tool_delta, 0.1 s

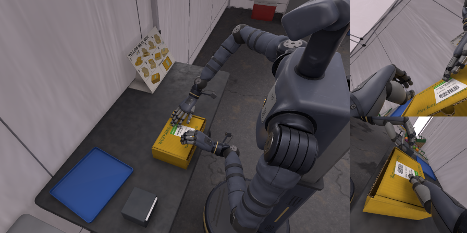R 43 943 843, -9 99 -10, -64 -14 -75, 30, tips 56 104 74, 27 144 97, -1 155 100, -18 145 97, -40 123 85. L 25 859 646, -82 49 29, 46 87 -16, 11, tips 14 -33 124, 21 -60 125, 4 -59 126, -12 -60 121, -27 -62 109. Base. Camera 1759, -2 73 68, 100 3 0

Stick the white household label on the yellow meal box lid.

R527486503503501499485t501500500i500499501m505489512r501499501l500500500 L500500501t500500500i500501500m500500500r500500500l500500500 B500500500
